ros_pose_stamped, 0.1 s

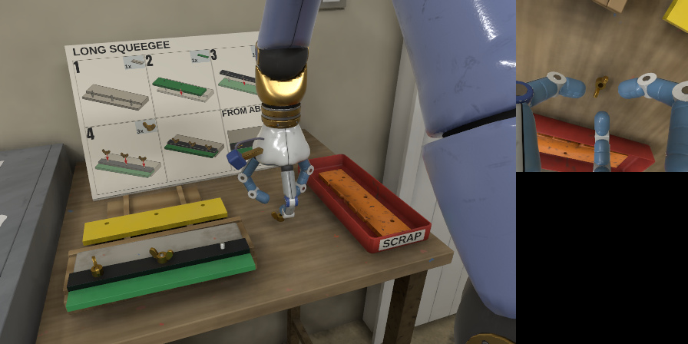R 491 -164 30, 0 1 -100, 92 -40 0, 39, tips 0 -28 133, 24 14 132, -23 14 133. Base. Camera 57 170 381, 74 -49 -46, -57 -82 -2
pose: {position: {x: 0.4910, y: -0.1644, z: 0.0296}, orientation: {x: -0.835, y: -0.550, z: -0.002, w: 0.003}}
gripper: {position: 0.0387}
thumb: {thumb_x: 0.0000, thumb_y: -0.0276, thumb_z: 0.1326}
index: {index_x: 0.0236, index_y: 0.0139, index_z: 0.1325}
middle: {middle_x: -0.0234, middle_y: 0.0137, middle_z: 0.1327}
base: {forward: 0.0000, left: 0.0000, turn_left: 0.000}

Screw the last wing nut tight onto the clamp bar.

pose: {position: {x: 0.4913, y: -0.1646, z: 0.0266}, orientation: {x: -0.836, y: -0.549, z: -0.002, w: 0.002}}
gripper: {position: 0.0389}
index: {index_x: 0.0236, index_y: 0.0138, index_z: 0.1329}
middle: {middle_x: -0.0234, middle_y: 0.0138, middle_z: 0.1332}
